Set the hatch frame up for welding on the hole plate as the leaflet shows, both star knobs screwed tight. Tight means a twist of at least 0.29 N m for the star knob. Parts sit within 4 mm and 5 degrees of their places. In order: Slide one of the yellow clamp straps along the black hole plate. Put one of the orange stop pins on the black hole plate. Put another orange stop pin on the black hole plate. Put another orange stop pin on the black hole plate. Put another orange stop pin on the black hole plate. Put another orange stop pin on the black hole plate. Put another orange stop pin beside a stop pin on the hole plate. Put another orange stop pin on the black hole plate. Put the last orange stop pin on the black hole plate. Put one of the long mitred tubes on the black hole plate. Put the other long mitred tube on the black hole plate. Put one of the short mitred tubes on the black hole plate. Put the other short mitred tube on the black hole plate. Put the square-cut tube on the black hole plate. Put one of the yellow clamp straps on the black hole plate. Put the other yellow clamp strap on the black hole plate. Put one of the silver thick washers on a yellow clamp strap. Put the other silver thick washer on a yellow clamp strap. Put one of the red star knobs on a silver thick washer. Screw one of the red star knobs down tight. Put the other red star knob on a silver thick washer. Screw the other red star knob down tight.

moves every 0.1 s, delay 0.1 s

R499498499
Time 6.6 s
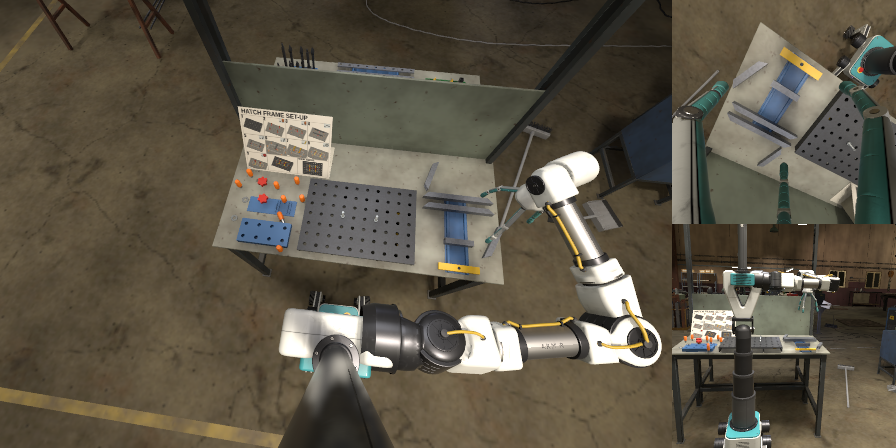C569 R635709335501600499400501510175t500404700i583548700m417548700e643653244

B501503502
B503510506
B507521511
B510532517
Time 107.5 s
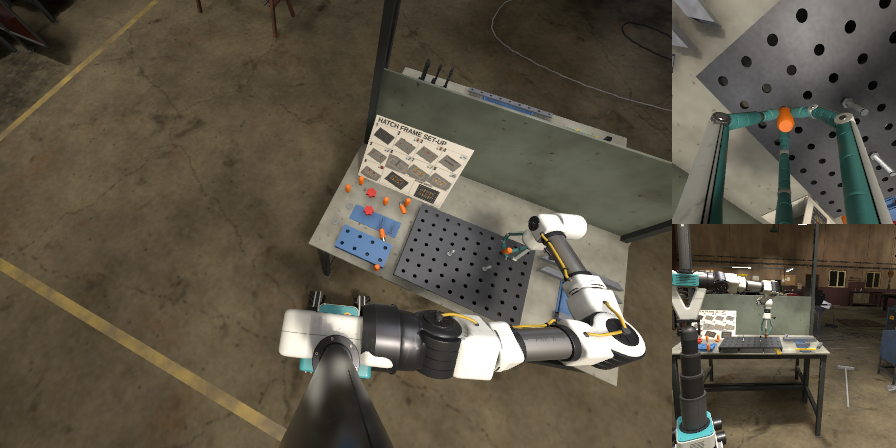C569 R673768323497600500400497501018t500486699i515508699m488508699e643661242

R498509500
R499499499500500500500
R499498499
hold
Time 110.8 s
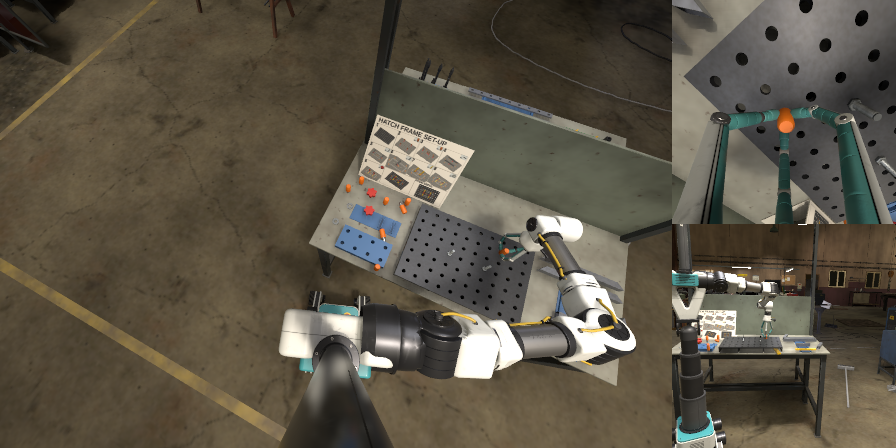C569 R674773324494600501400494501017t500487698i514509698m488507698e643664245

R497508498499500502500
R497507498
R497505498
R497504498
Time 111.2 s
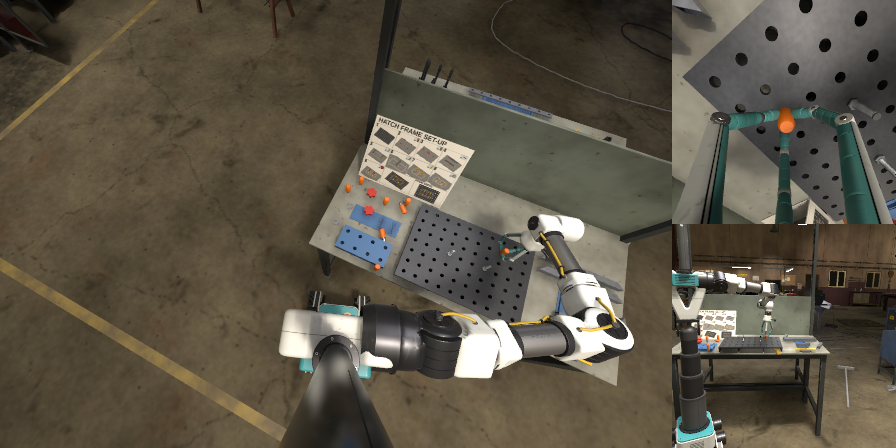C569 R674773324493600500400493501017t500487698i514509699m488508698e643665245

R497503498
hold
R497502498
hold
hold
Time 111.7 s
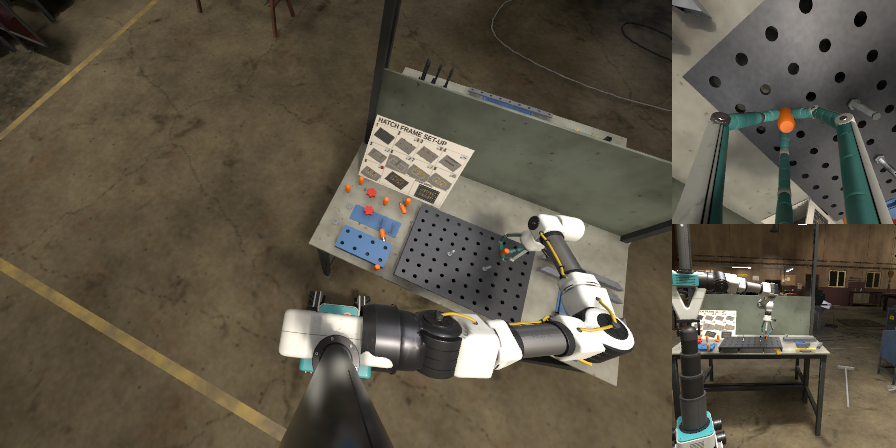C569 R673773324493600500400493501017t500487698i514509699m488508698e642665245

hold
R497501498
hold
R497502498
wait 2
R497503498
R497504498
R497505498
R497506498
R497507498
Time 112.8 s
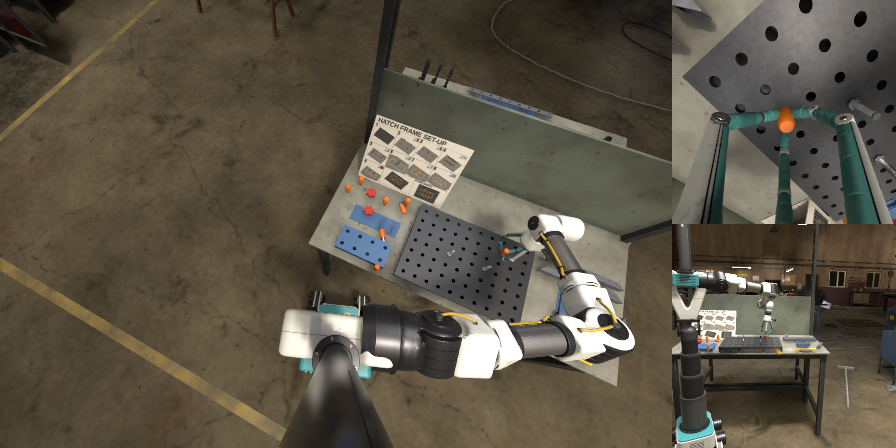C569 R673773324493600500400493501017t500487698i514509699m488508698e642664245

hold
R496508498
hold
R496509498499499501500
hold
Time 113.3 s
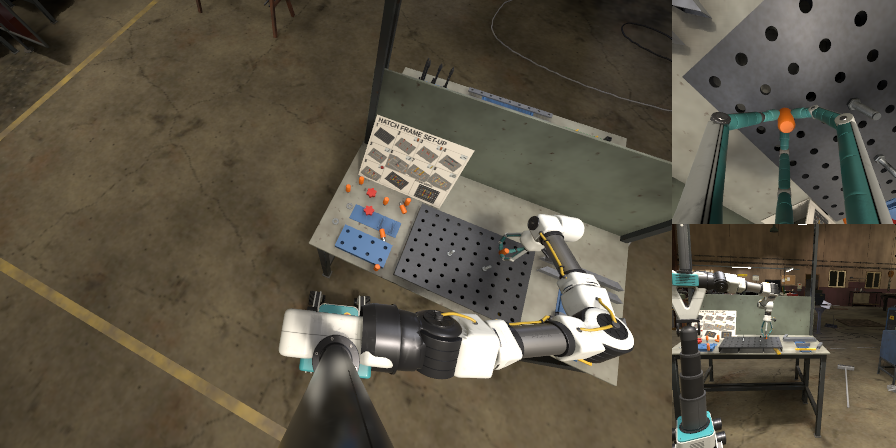C569 R674773324493600500400493501017t500487698i514509699m488508698e643665245

R500499500500500500500
hold
hold
hold
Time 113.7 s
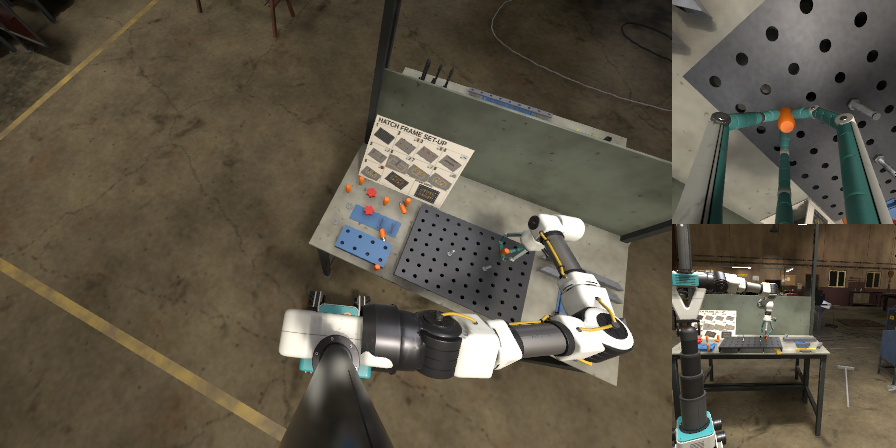C569 R673773324493600500400493501017t500487697i514510699m488508698e642665245

R499500499
R499498499
hold
hold
hold
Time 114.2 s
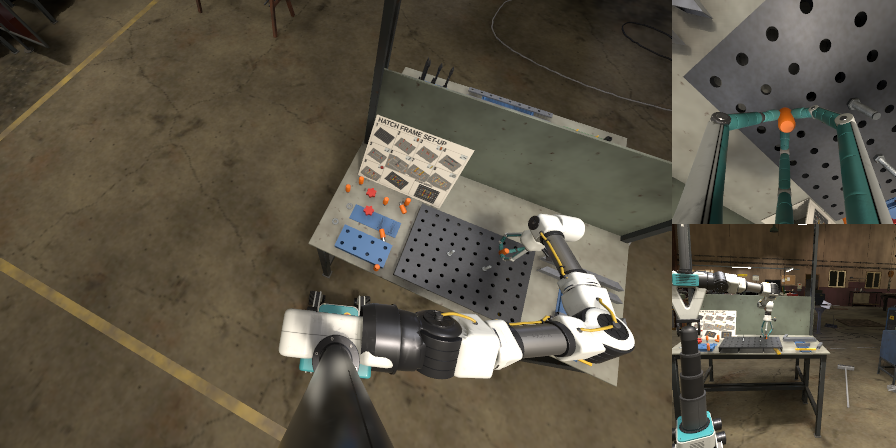C569 R673773323493600500400493501017t500487697i514510699m488508698e642664245

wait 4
Rt500526489i464479482m533480482
Rt500509497i487492496m512493496
Rt500499500i501500500m499500500
Rt500499500i501500500m499500500
Rt500498500i501501500m499500500
R498499499t500498500i501500500m499501500
Rt500494500i504502500m494503500
Rt500491501i508503500m491505500
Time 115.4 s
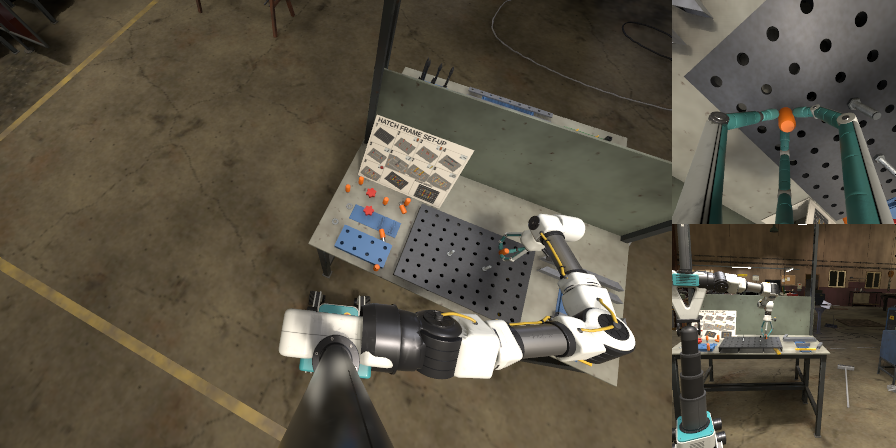C569 R673773323493600500400493501023t500484698i517512700m486509699e642664244

Rt500491501i506502499m492504500
Rt500494501i503501500
hold
hold
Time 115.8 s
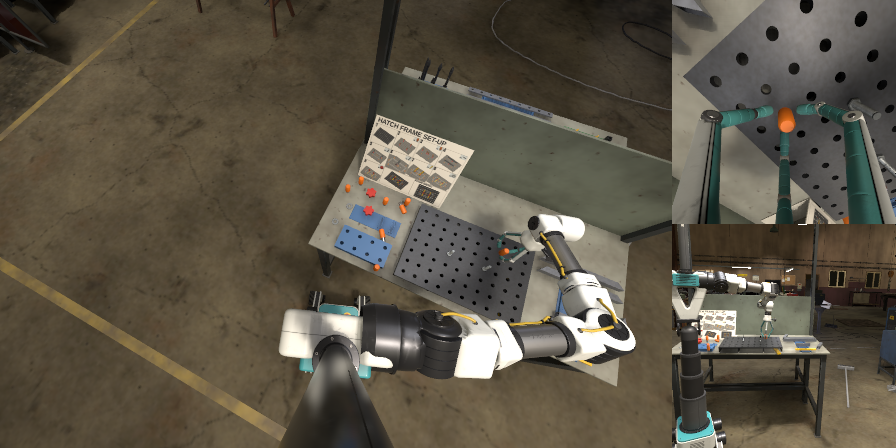C569 R673773323493600500400493501041t500473699i524514699m477514699e642664244

R499491499
R499483500m499499501
R499471501
R496463502
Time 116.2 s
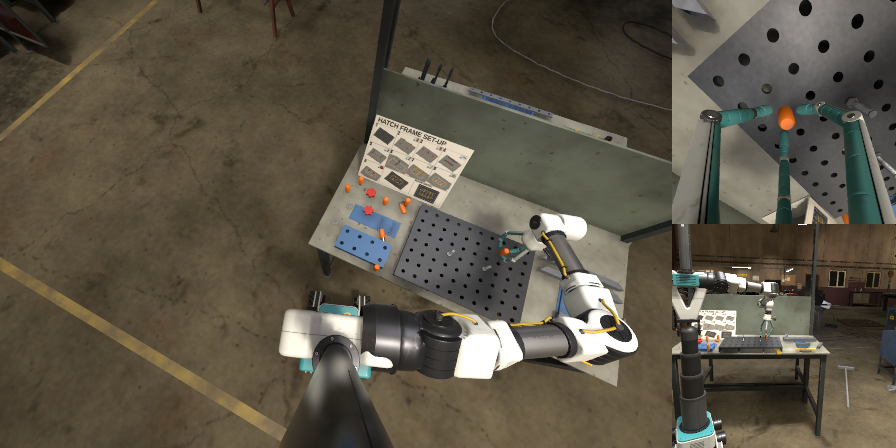C569 R673770323493600500400493501042t500473699i524514700m476514699e642663244

R489458504500499500500
R479458507500498500500
R464469514500496499500
R454481521500495499500
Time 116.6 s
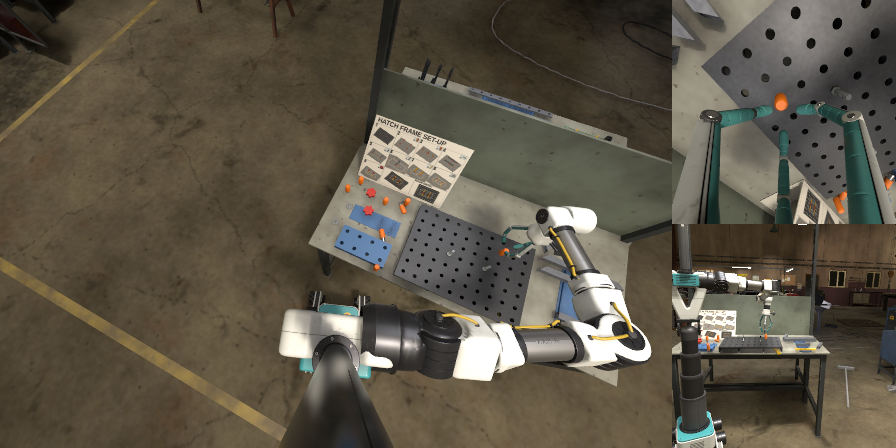C569 R669758325493600500400493499042t500473699i524514700m476513700e642658241

R447492526500494499500
R445497528500493499500
R442497528500493499500
R440496528500493499500
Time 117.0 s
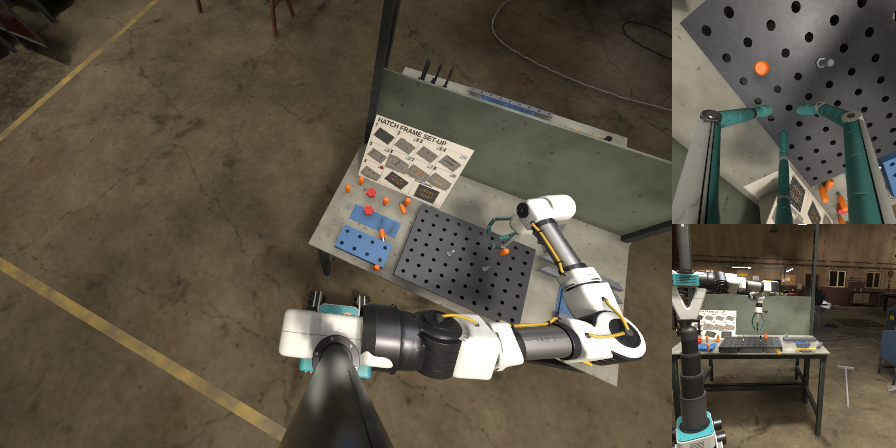C569 R653755334495600500400495493042t500473699i524514700m476513700e642660243

R440495528501493499500
R442496528501493499500
R444497528500493499500
R445497529500493500500i499499499m502499499
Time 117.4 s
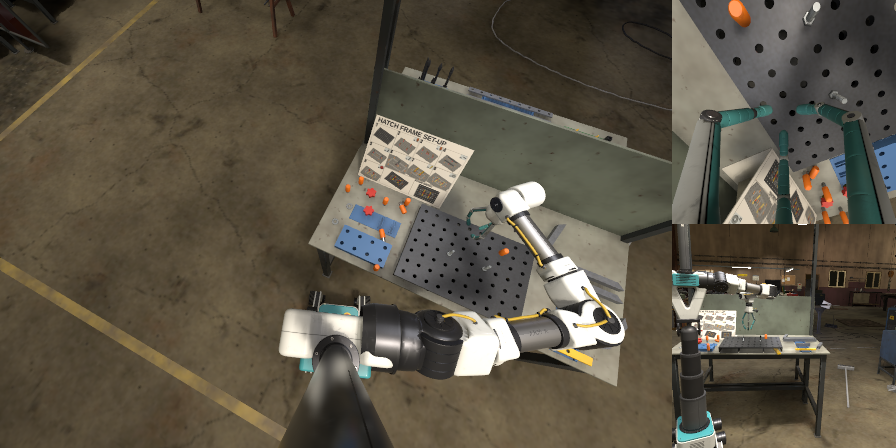C569 R634754343496600500401496485042t500473699i524514700m476513700e641667250

R443496529500493500500i499499500m501500500e490523534
R442496529500493499500
R441497528500493499500
R442498528501493499500
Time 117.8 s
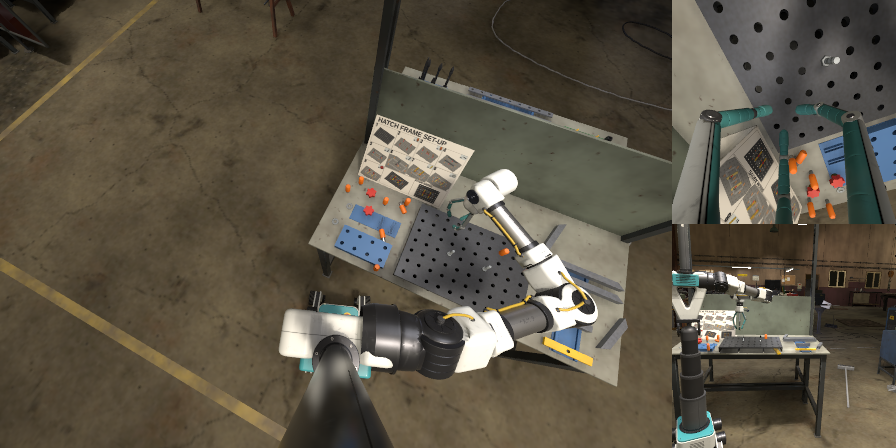C569 R614753354497600499403497476041t500473699i523513699m477513700e637677264

R442498529501493499500
R441498529501493499500
R440496529500493499500
R439495529500493499500
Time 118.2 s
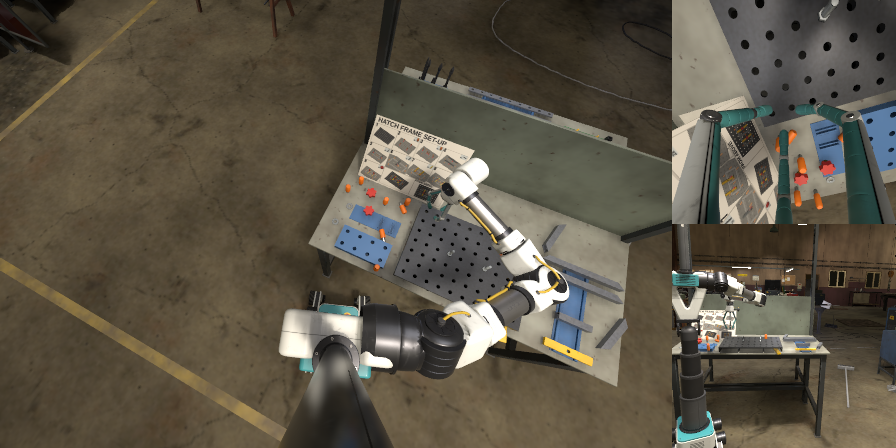C569 R595753363498600499405498468040t500473699i523513700m477513700e630685277

R438494529500493499500
R438495529501493498500m501500500
R438496529501493498500
R440497529501494499500
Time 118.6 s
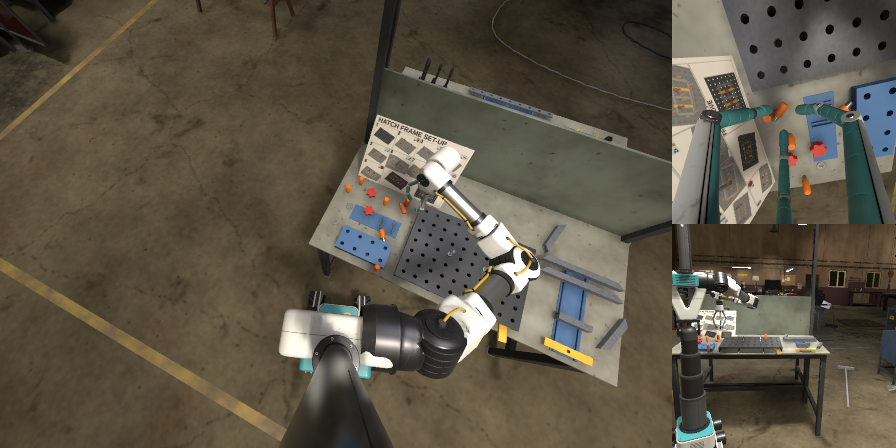C569 R576752373500600499408499461040t500473699i523513700m477513700e619690292

R444499528500494499500
R451501526500494499500
R461507521
R471513515501497499500
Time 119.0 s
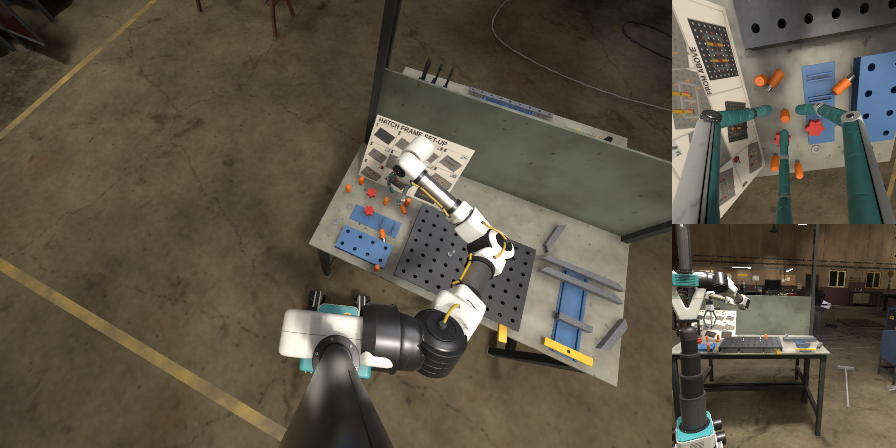C569 R561752381501600499411500455040t500473699i523513700m478513700e610692302

R481519509501498500500
R489521506
R494520503
R496516501
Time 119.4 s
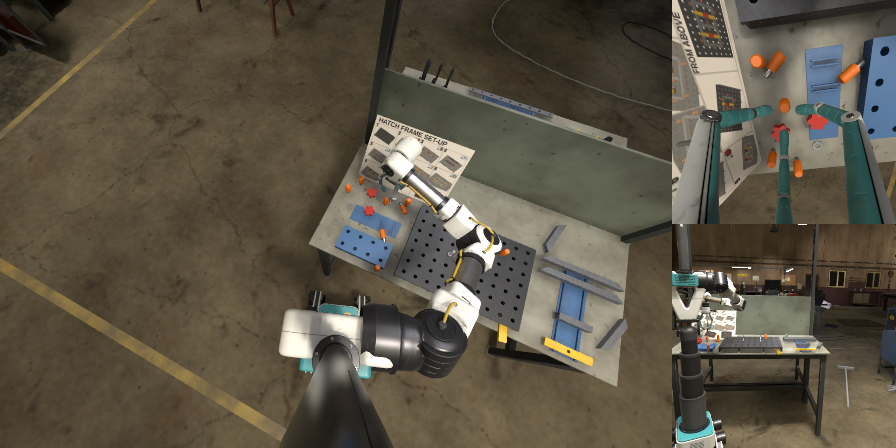C569 R555758385501600499412500453040t500473699i523513700m478513700e604694307

R498510500
hold
hold
hold
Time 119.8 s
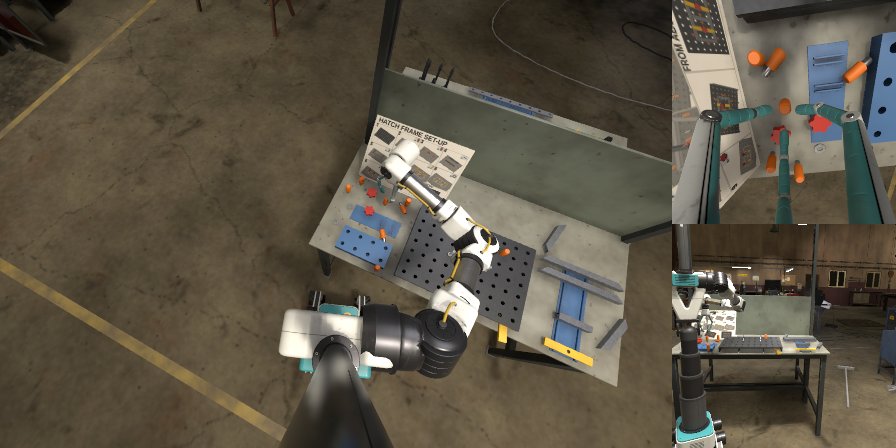C569 R555762385501600500412500453040t500473699i523513700m478513700e603696306

hold
R498504499t500501501
R497510499i499500500
R496517499t500503499i494497498m506496498
R497520499t500501500i499500500m501499500
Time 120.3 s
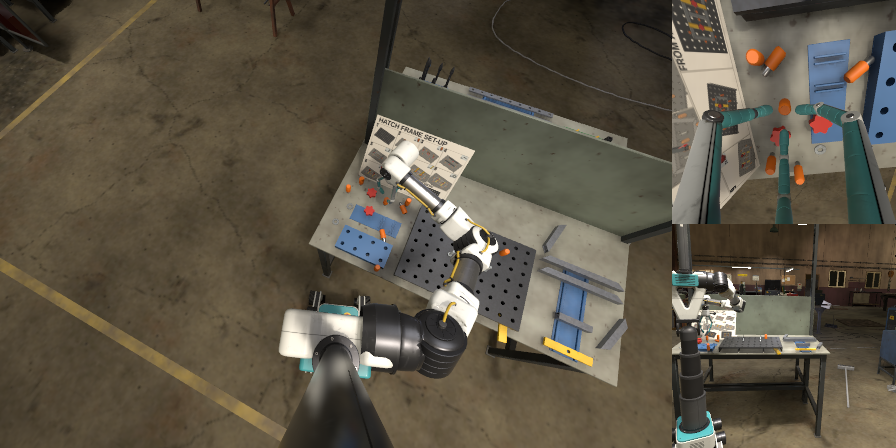C569 R555764385501600500412500453039t500474700i522513699m478513700e603697306

R497522499
R498522499i502501501m499501501
R498522499t500501500m499500500
R499520500
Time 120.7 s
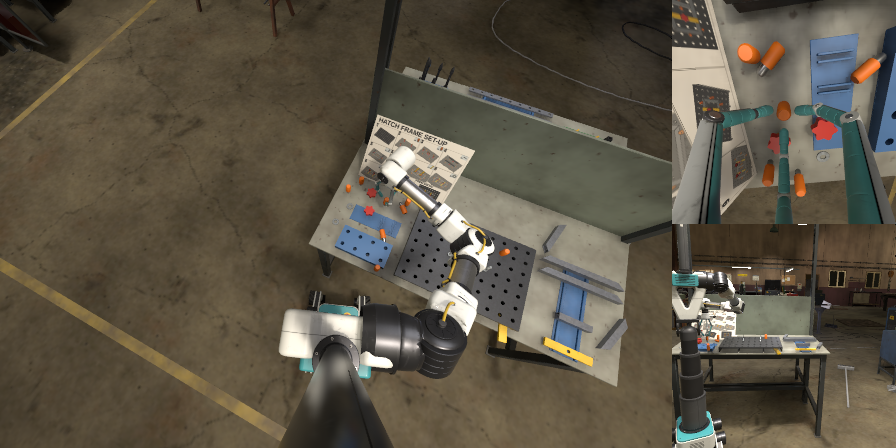C569 R554771385501600499412500453036t500475700i521513699m479512700e601699306

R500517499
R500512499
R500507499
hold
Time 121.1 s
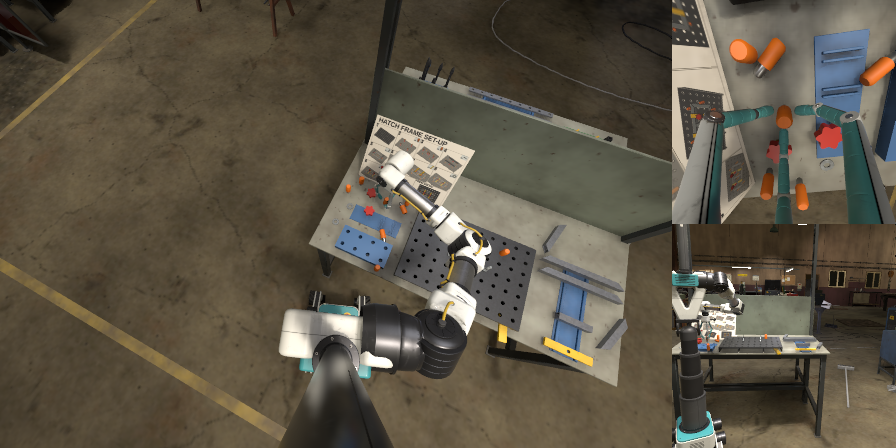C569 R554777385501600500412500453036t500476700i521513699m479512699e600702305

hold
hold
Rt500505500i496498500m505498500
hold
Rt500505500i496497500
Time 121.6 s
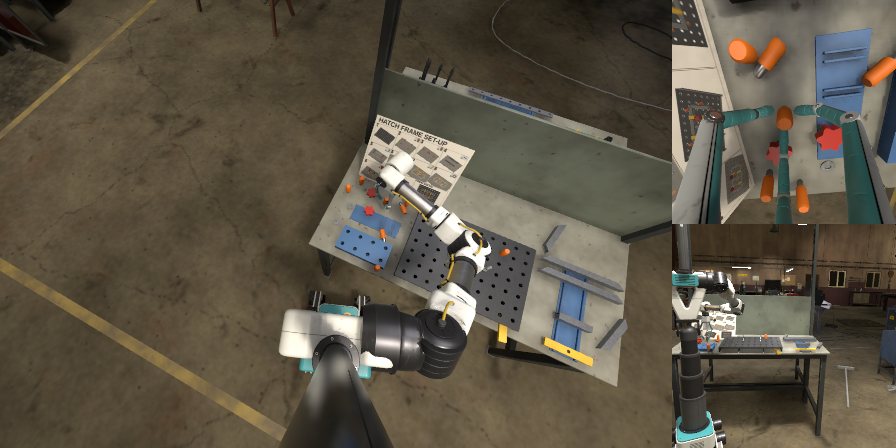C569 R554778385501600500412500453034t500477700i521512699m480512699e600702305

Rt500505500i496497500m504497500
Rt500505500i496497500m504497500
Rt500501500i499500500m504497500
Rm504498500
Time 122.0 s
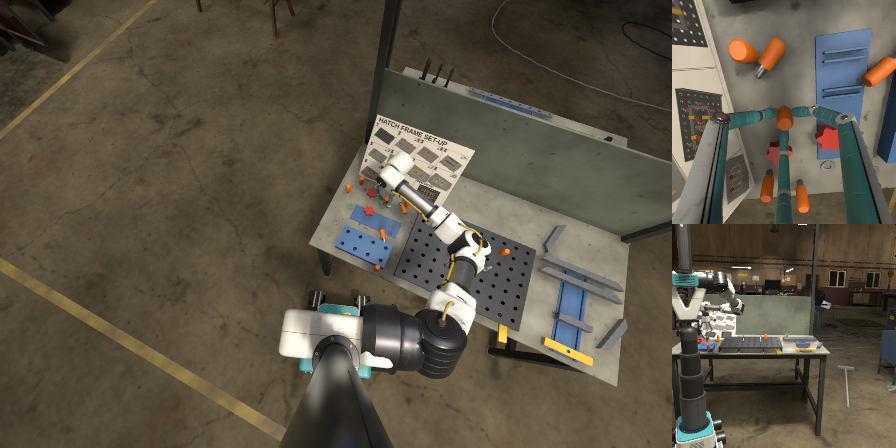C569 R554778385501600500412501453022t500483700i516510700m486508700e600702305

Ri501500500m501500500
Rt500514495i484490494m514492494
Rt500524491i472483488m525486488
Rt500525490i469482486m528484486
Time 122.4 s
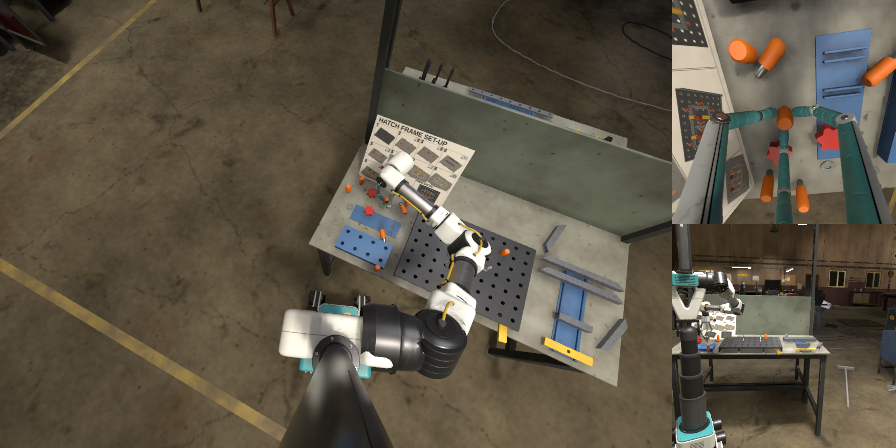C569 R554778385501600500412500453020t500483699i516510700m488507699e600702305

Rt500523491
R499497499t500522492i470481486
R499490499
R500480499i470480485
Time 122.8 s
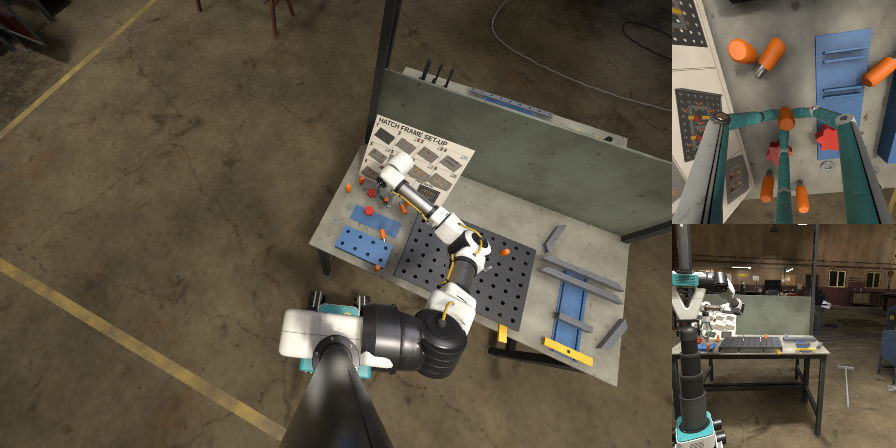C569 R554778385501600500412500453017t500486698i515511699m489507699e600702305

R500467499
R500457498e509482505
R500447497t500525491i467477483m531483485
R503444494t500528489i463475480m534481482
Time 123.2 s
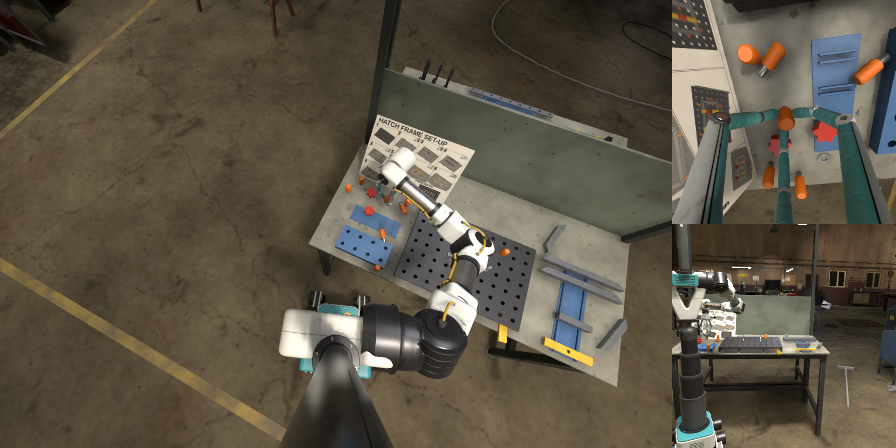C569 R555770385501600500412501453017t500486698i515510699m489506699e602699305

R512452485499502500500t500531487i459473477m538479479
R522465474499504500500m537479479
R533479464499506500500
R539488457499507500500i460473477
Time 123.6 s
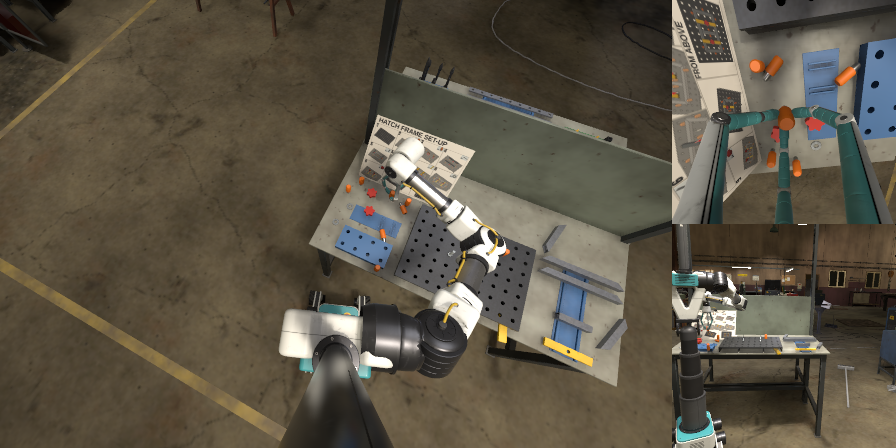C569 R559754380501600500410501456017t500486698i515510699m490506698e611693301

R541493454499507500500
R541496453499508500500
R541496452499508500500
R541496451499508500500
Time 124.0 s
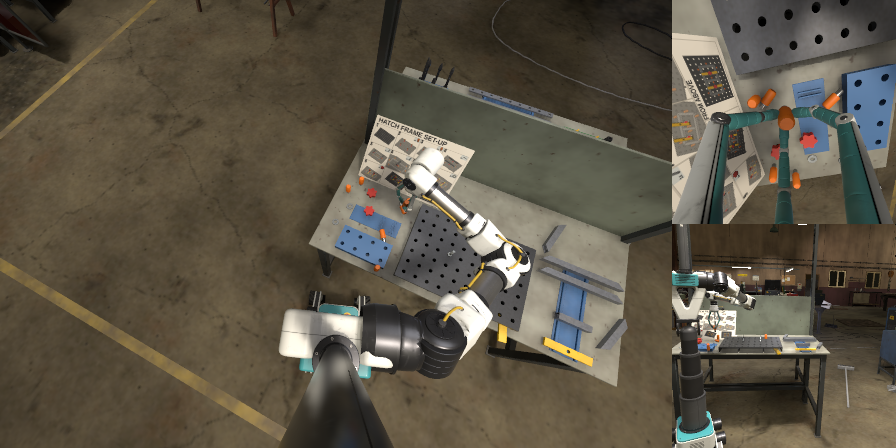C569 R571752368500600500407500462017t500486698i516510699m490506698e620691290

R540497451499508500500
R541497452499508500500
R542497452499508501500
R545497452500508501500t500530488m537481479
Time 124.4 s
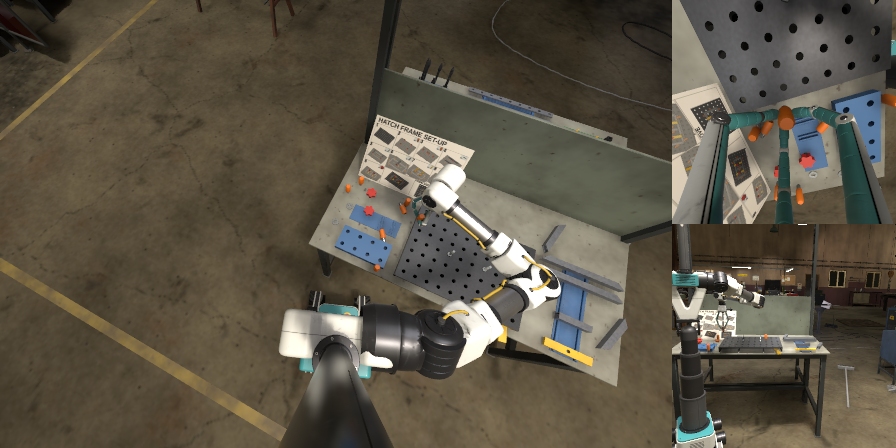C569 R586751350500600499404500472016t500486698i516510699m490506698e634683269

R546497451500507500500
R547497450500507500500
R544497449499508500500
R542496450499508500500
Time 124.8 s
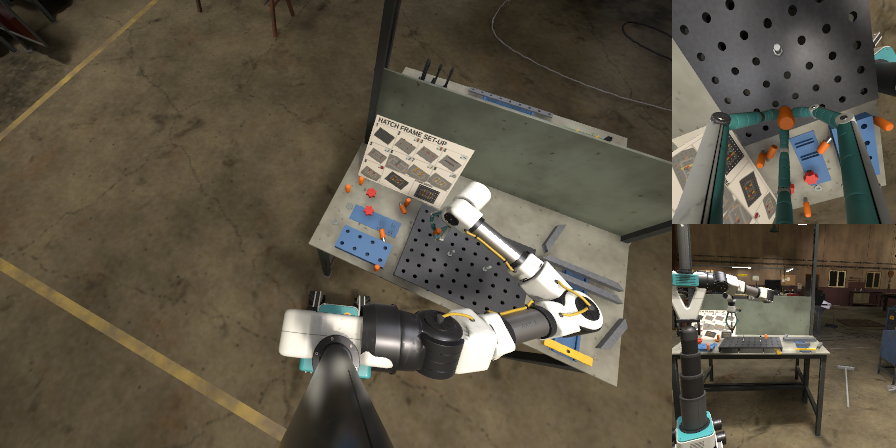C569 R599751337499600499402499479016t500486698i516510699m490506698e640672254

R541495450499508500500
R542494451499508500500
R542494452499508501500
R542494452499508501500e492443458
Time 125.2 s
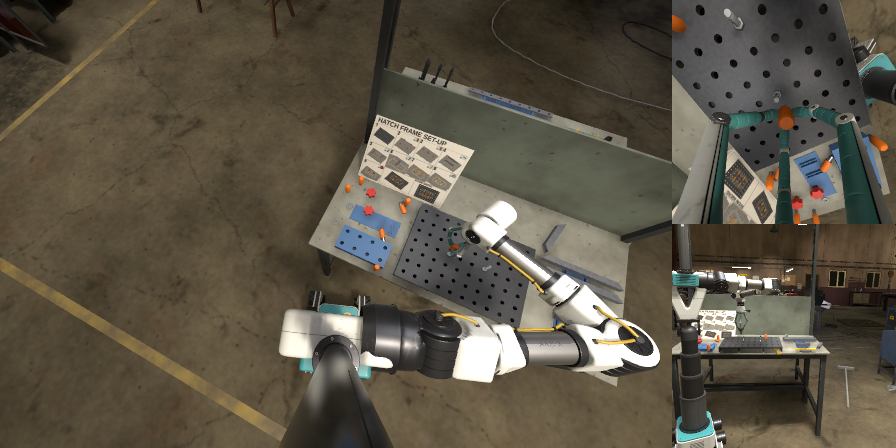C569 R615751319499600498401499490016t500486698i516510699m491506698e642648233

R543495453500508500500
R544495452500508500500
R543495452500508500500
R542494451500508500500
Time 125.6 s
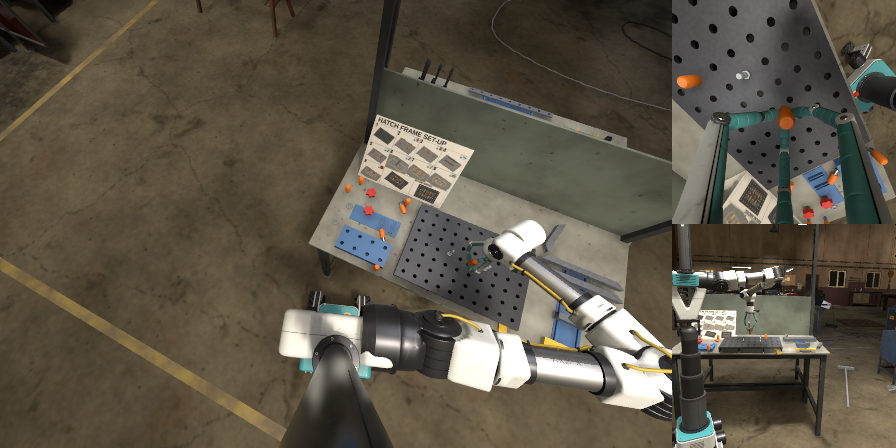C569 R628750306498600498400498497016t500486698i516510699m491506698e639635224

R541496451499508500500
R541498451499507500500t501530488i459473476m536481480
R536505457499506500500
R530513465500505500500
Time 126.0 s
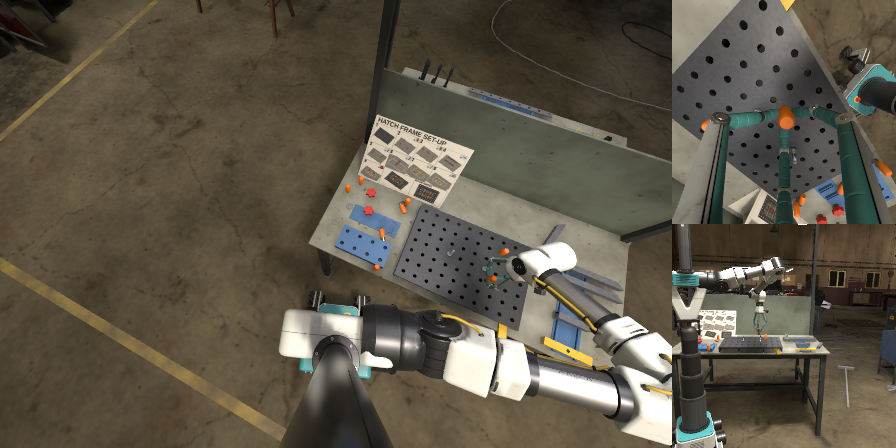C569 R643749288497600498400497507016t500486698i516510699m491506698e633621214

R520522474
R514528482500502499500t501530488m535482481
R508529489
R504527494
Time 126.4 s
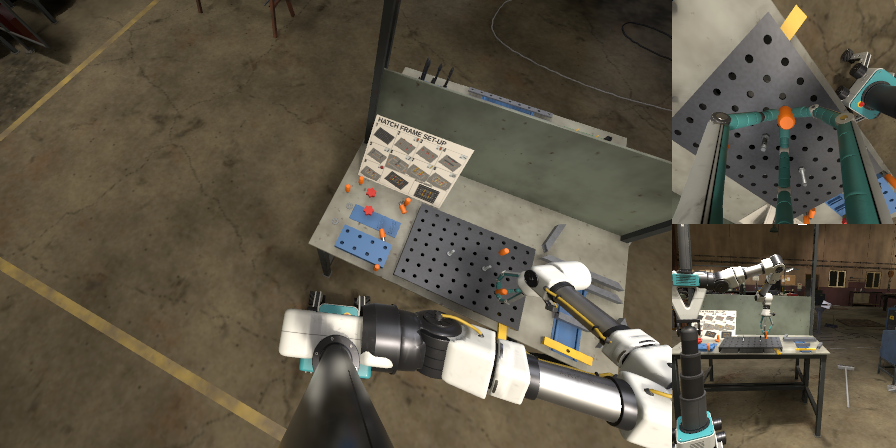C569 R651757280497600498401497511016t500486698i516510699m491506698e633622215

R501521496
R500515498
R499508499t501529488
Rt501529488
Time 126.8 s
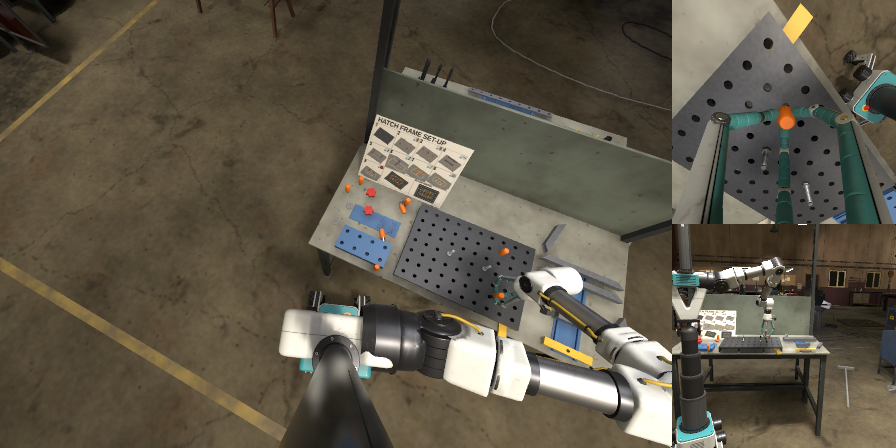C569 R651763279497600498401498511016t500486698i516510699m491506698e635624217

Rt501529489m534482482
Rt501529489
Rt501529488
Rt501529488
Rt501529488
Rt501529488i458473475
Rt501529488
Rt501529488
R499498500t501529488
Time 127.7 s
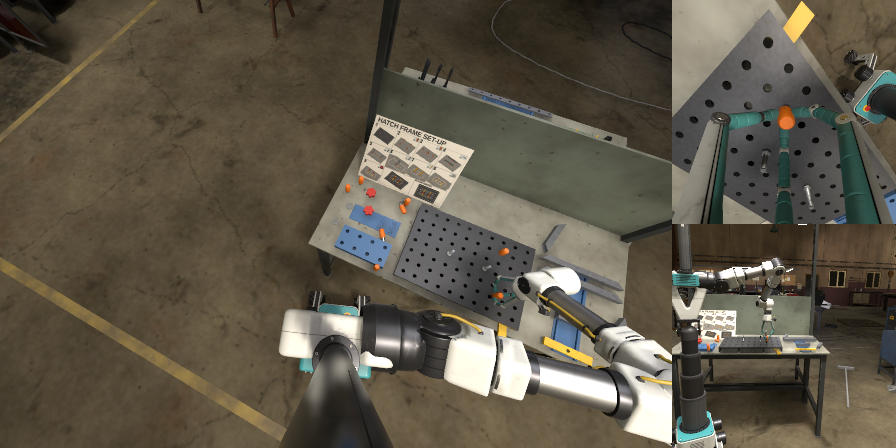C569 R652765279498600498401498511016t500486698i516510699m491506698e635625217

Rt501529488
Rt501529488
Rt502529489m533483483
Rt502529489
Rt502529489
Rt502529488i458472475
R497500500t502529488
R495502501498500499500t502529488
R494503502497500499500t502529489
R495504502t502529489
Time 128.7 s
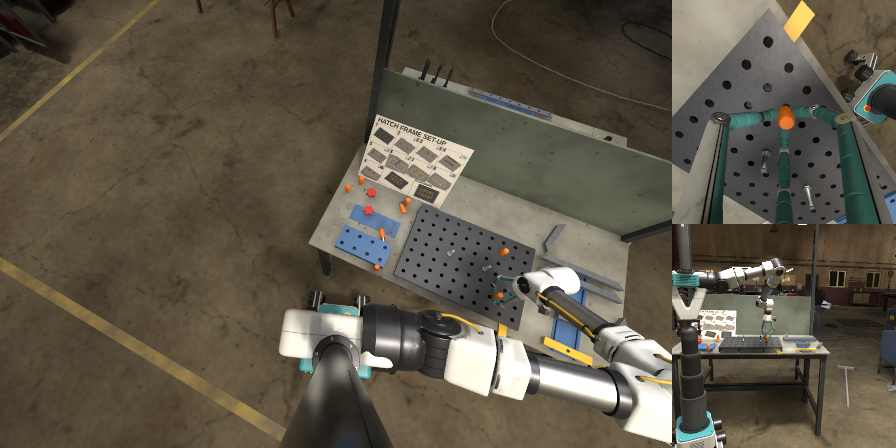C569 R651765279498600497401498511016t500486698i516510699m491506698e635626218

R497503501t502529489m532483484
R498502499t502529489
Rt502529489m532484484
Rt502529489
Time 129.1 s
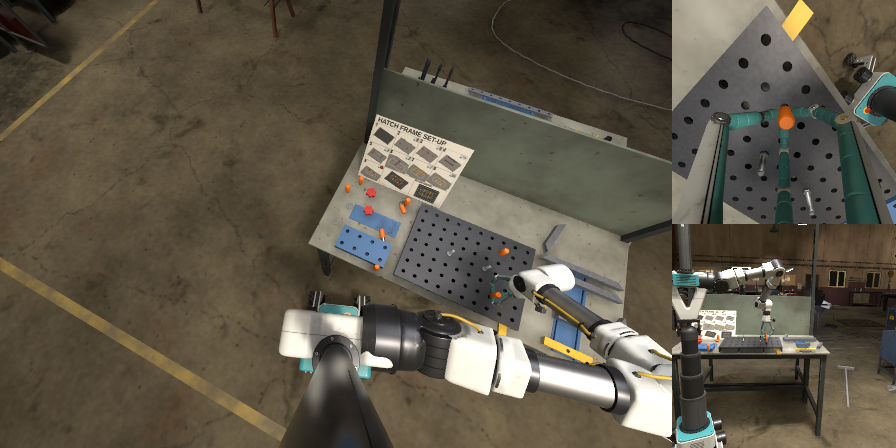C569 R650767279498600496401499511016t500486698i516510699m490506698e636627219

Rt502529488i458472474
Rt502529488
Rt502529488
Rt502529488
Rt502529488
Rt502529488
Rt502529488m531484484
R499499499t502529489
R500499499t502529489
Rt502529489m531485485
Rt502529489
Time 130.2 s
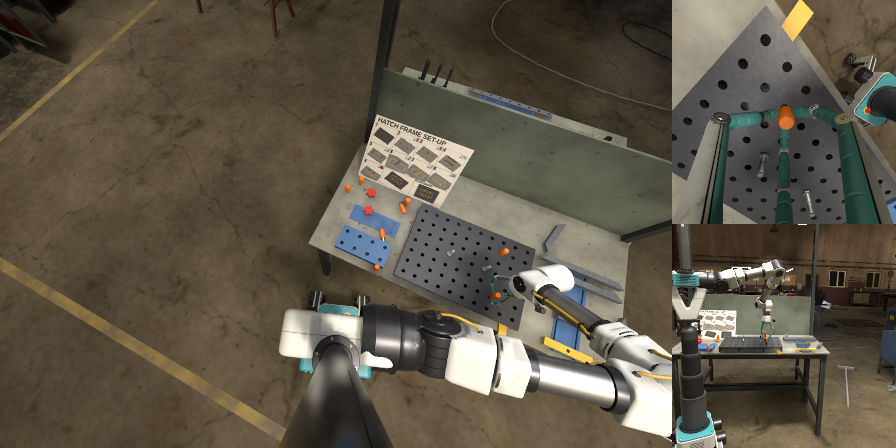C569 R651767279498600496401499511016t500486698i516510699m490506698e636627219

Rt502529489
Rt502529489
Rt502529489
Rt502529489
R499499499t502529489
R499500499t502529489
R499501499t502529489
R498502500t502529488
R498502500t502529488
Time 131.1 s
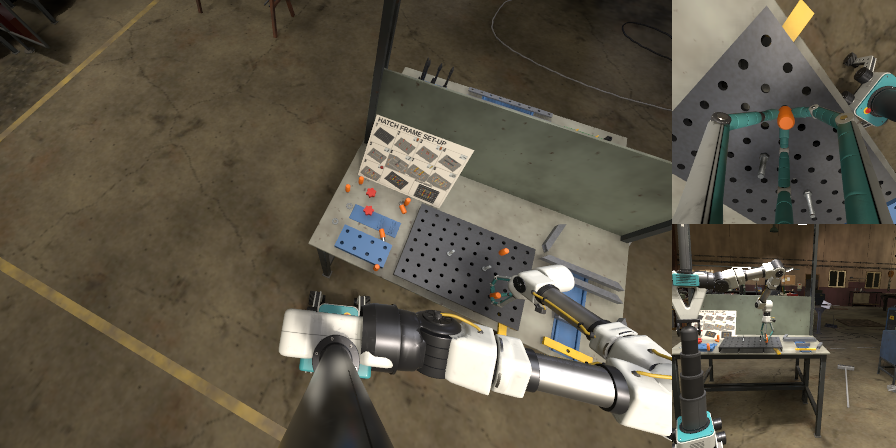C569 R651768279498600496401499511016t500486699i516510699m490506698e636627219

R498503500t502529488
R499503499t502529489
R499503499t502529489
R499502499t502529489i458471474
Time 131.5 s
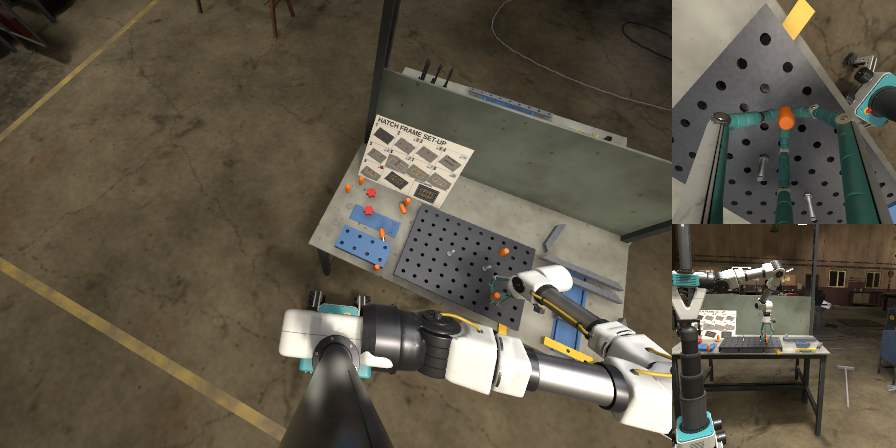C569 R651769279498600495401499511016t500486698i516510699m490506698e637628220

R498502499t502529488
R498502499t502529488
R498502499t502529488
R499502500t502529489m530486486
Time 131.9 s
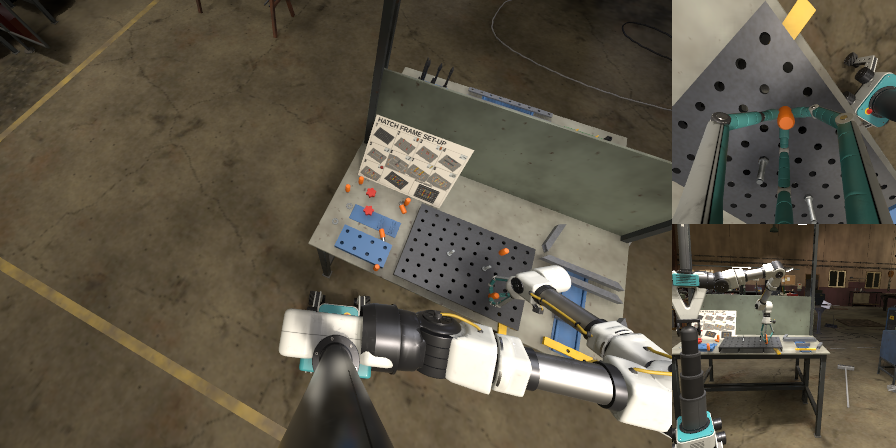C569 R651770279498600496401499511016t500486698i516509699m490506698e637629221

R499502500t502529489
R499503499t502529488i458471473
R498503499t502529488
R498503499t502529488
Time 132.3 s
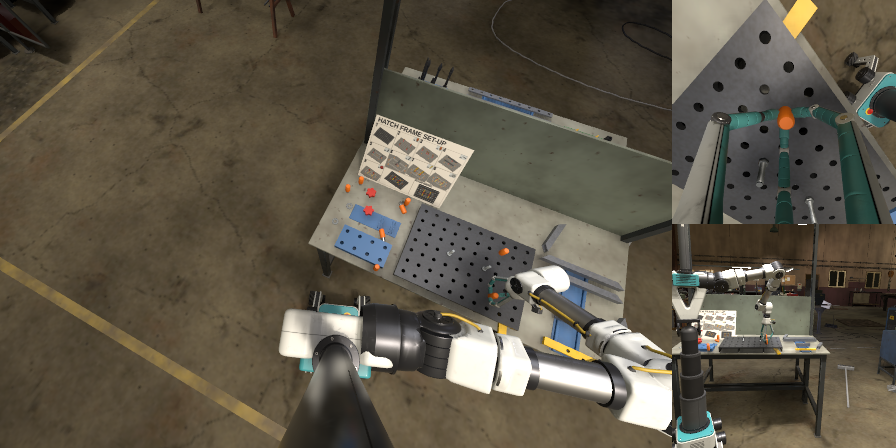C569 R651772279498600496401499511016t500486698i516509699m490506698e637630221

R498502499t502529489
R499502500t502529489
R499502500t502529489
Rt502529489
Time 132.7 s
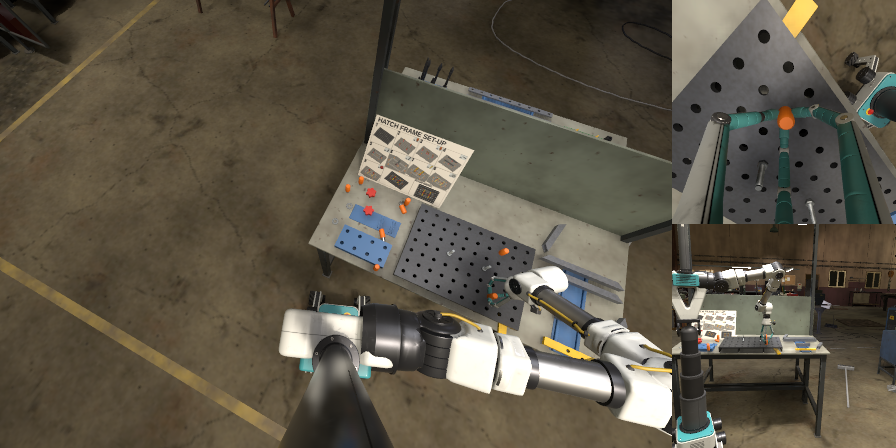C569 R651773279498600496401499511016t500486698i516509699m490506698e638630221

Rt502529489
Rt502529489
R499501499t502529489
R498500499t502529489
R498500500t502529489
R499499501t502529488
R499498501t502529488
